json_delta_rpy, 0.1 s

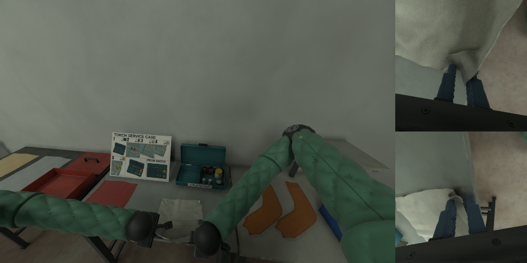R 425 -20 27, 36 11 -93, -93 17 -34, 17. L 461 179 28, 34 -1 -94, -93 17 -33, 17. Camera 153 -2 719, 87 -4 -49, -5 -100 0

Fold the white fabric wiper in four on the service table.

{"right": {"position": {"x": -0.1, "y": -0.1, "z": 0.9}, "rotation": {"roll": -0.1, "pitch": -0.4, "yaw": 0.0}, "grip": 0.18}, "left": {"position": {"x": 0.0, "y": 0.0, "z": 1.7}, "grip": 0.18}}
